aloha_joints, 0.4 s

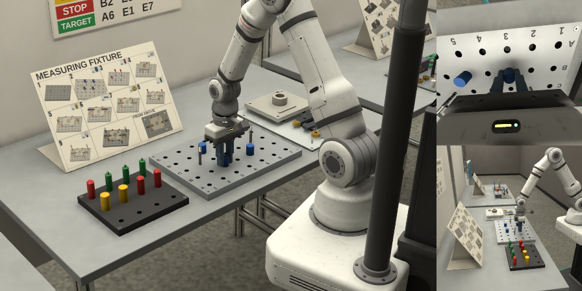R joints 17 30 122 0 28 -2, 480 -125 39, -1 1 -100, 26 97 0, 23. Torso joints 535. Camera -390 1185 949, 49 -72 -48, -83 -56 0
[0.292, 0.529, 2.126, 0.008, 0.495, -0.041, 0.21, 0.535]

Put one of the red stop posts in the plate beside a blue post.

[0.293, 0.533, 2.126, 0.007, 0.490, -0.041, 0.32, 0.535]
